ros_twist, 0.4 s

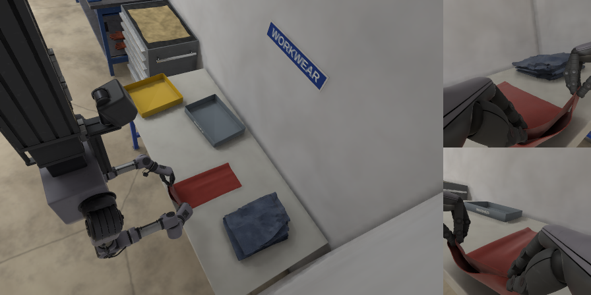R 409 -79 886, 10 53 -84, 91 29 29, 0, tips 14 38 125, 21 51 126, 5 51 127, -11 47 122, -28 48 109. L 410 78 885, 9 -53 -85, -91 30 -29, 0, tips 14 -40 125, 21 -50 126, 5 -49 126, -11 -47 122, -28 -48 109. Base. Camera 101 -626 2415, 39 43 -81, 86 -48 16

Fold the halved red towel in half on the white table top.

right_twist: {linear: {x: 0.074, y: -0.002, z: 0.068}, angular: {x: 0.08, y: 0.07, z: -0.02}}
right_gripper: {position: 0.000}
right_thumb: {thumb_x: 0.000, thumb_y: 0.000, thumb_z: 0.000}
right_index: {index_x: 0.000, index_y: 0.000, index_z: 0.000}
right_middle: {middle_x: 0.000, middle_y: 0.000, middle_z: 0.000}
right_ring: {ring_x: 0.000, ring_y: 0.000, ring_z: 0.000}
right_little: {little_x: 0.000, little_y: 0.000, little_z: 0.000}
left_twist: {linear: {x: 0.073, y: 0.000, z: 0.066}, angular: {x: -0.06, y: 0.07, z: 0.02}}
left_gripper: {position: 0.000}
left_thumb: {thumb_x: 0.000, thumb_y: 0.000, thumb_z: 0.000}
left_index: {index_x: 0.000, index_y: 0.000, index_z: 0.000}
left_middle: {middle_x: 0.000, middle_y: 0.000, middle_z: 0.000}
left_ring: {ring_x: 0.000, ring_y: 0.000, ring_z: 0.000}
left_little: {little_x: 0.000, little_y: 0.000, little_z: 0.000}
cmd_vel: {linear: {x: 0.000, y: 0.000}, angular: {z: 0.000}}
